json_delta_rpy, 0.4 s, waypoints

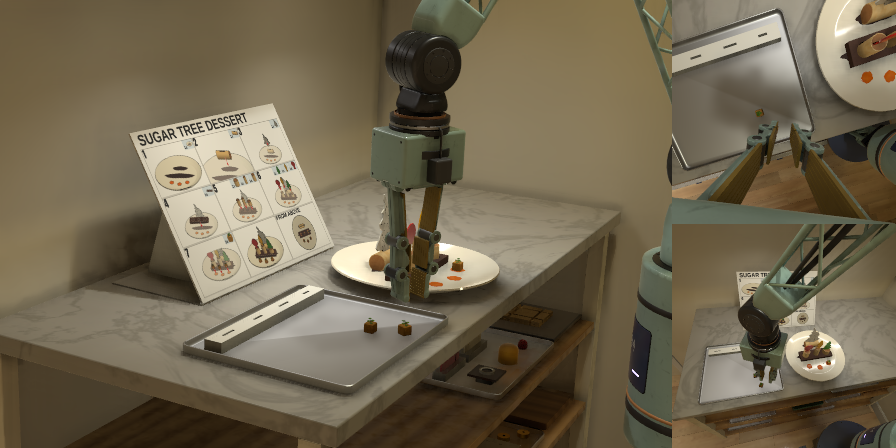R 559 294 80, 0 -2 -100, -77 -64 1, 25. Base. Camera 583 1933 608, 6 -96 -26, -100 -7 4

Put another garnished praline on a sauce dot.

{"arm": {"position": {"x": 7.0, "y": 23.7, "z": -22.3}, "rotation": {"roll": 1.0, "pitch": 0.0, "yaw": -1.6}}, "base": {"forward": -0.2, "left": 0.0, "turn_left": 0.0}}
